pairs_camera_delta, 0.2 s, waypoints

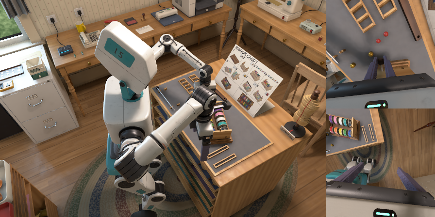R 144 136 932, 6 66 75, 11 74 -66, 128. L 261 -40 1542, 6 67 74, 99 -10 1, 22. Base. Camera 1212, -6 -66 -75

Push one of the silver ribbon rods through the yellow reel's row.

R: position x=+0 y=+0 z=+0 | L: position x=+1 y=+4 z=-3 rotation rx=-0.2 ry=+0.1 rz=+0.1 grip=-22 | base forward=+0 left=+0 turn_left=+0.0
